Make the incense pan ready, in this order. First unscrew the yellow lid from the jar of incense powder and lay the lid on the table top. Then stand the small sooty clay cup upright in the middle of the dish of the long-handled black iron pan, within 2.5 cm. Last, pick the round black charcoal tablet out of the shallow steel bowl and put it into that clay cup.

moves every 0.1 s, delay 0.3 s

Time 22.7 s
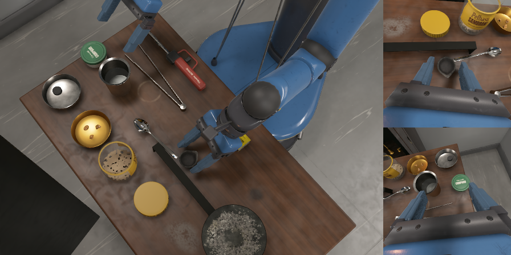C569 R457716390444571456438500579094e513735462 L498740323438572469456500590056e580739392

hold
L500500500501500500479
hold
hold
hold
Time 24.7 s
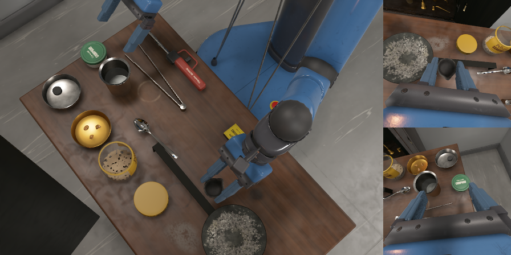C569 R457716390444571456438500579094e513735462 L515721293444572459441500580041e576731372

L514508470499494500500
L508511483
L503506494500499500500
L500500500500499500500
hold
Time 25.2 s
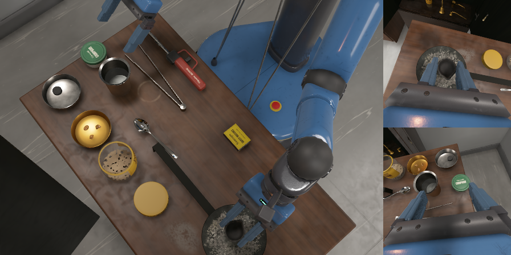C569 R457716390444571456438500579094e513735462 L522723277449572453433500574041e578727364

L500500501
hold
hold
L500500500
hold
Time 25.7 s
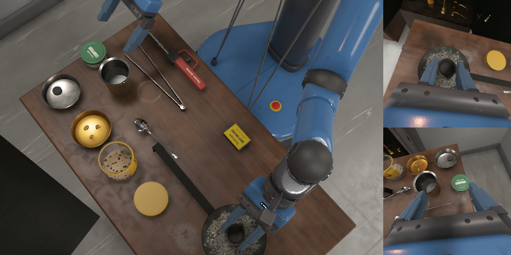C569 R456716390444571456438500579094e513735462 L522723277449572453432500574041e578727364

hold
L500509500
L500518500
L500518499
L500513500
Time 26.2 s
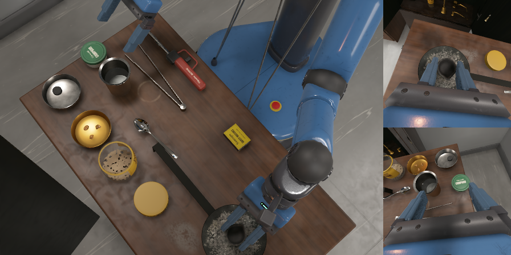C569 R456716390444571456438500579094e513735462 L522726277449572453432500574041e578727365

L500507500
hold
hold
L500499501500500500510
hold
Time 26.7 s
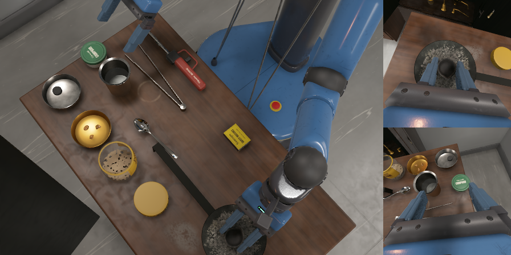C569 R456716390444571456438500579094e513735462 L522730277449572453432500574041e579729367

L500500500
hold
L501498501
L502488505500501500500
L501479511500502500500
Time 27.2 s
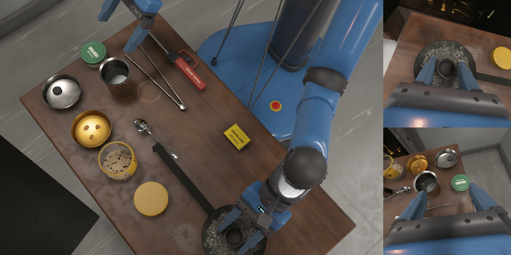C569 R456716390444571456438500579094e513735462 L522730277449572453432500574051e579729367

L493477516500505501500
L483480520500508501500
L475485523500510501500
L469489525500511501500
L463492529500513501500
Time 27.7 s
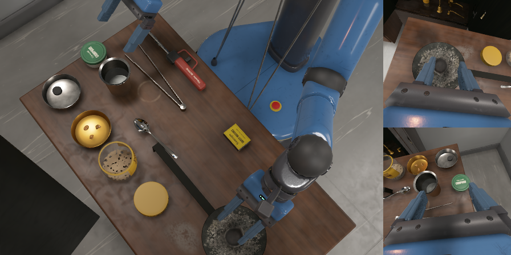C569 R457716390444571456438500579094e513735462 L519721283445571457438500578051e578728366

L458494534500515501500
L456497536500515501500
L455498536500515501500
L455499536500516502500
L456499536500516502500
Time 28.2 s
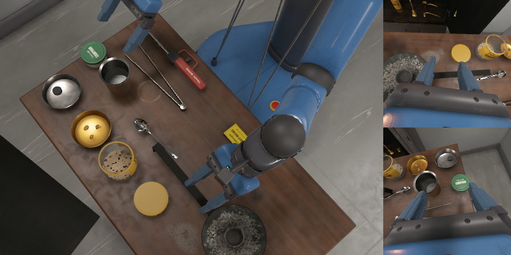C569 R457716390444571456438500579094e513735462 L496718302434570474462499592051e570727369

L457500536500516502500
L457500536500516501500
L457499537500515501500
L457498537500515502500
L457499537500516502500
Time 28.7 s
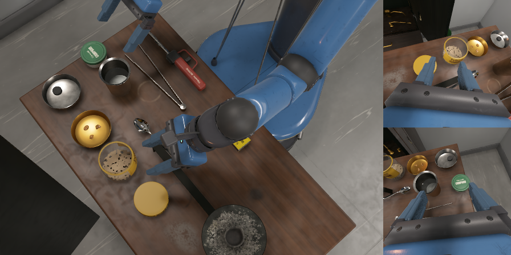C569 R457716390444571456438500579094e513735462 L474717320428569493489499599051e561724372

L458499536500516502500
L458499536500515502500
L458500536500515501500
L458504536500516501500
L459509535500516502500
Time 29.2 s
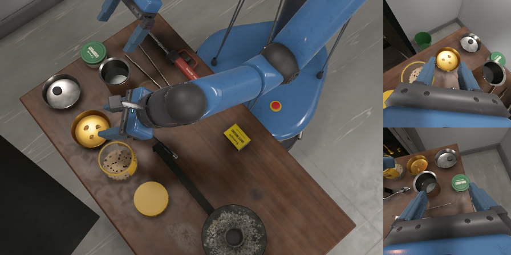C569 R456716390444571456438500579094e513735462 L450717341427567514518499598051e548718374

L461516533500515502500
L464522531500515502500
L473522525500513501500
L481519517500509501500
L490511508500505501500
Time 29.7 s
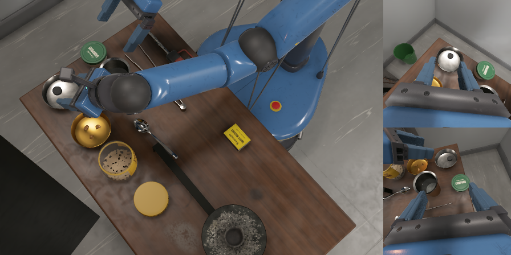C569 R456716390444571456438500579094e513735462 L426725361434565537549499587051e535706377

hold
hold
hold
L499505500500499500479
L498511501
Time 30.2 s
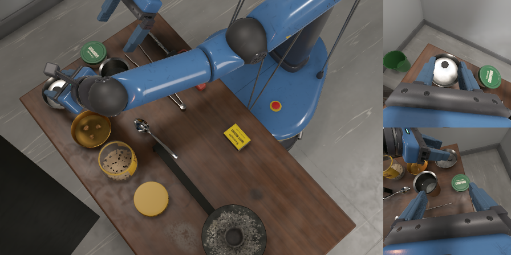C569 R457716390444571456438500579094e513735462 L423729364436564542554500584051e531701377

L496515503
L495516503
L495513504
L495509504
L494506504
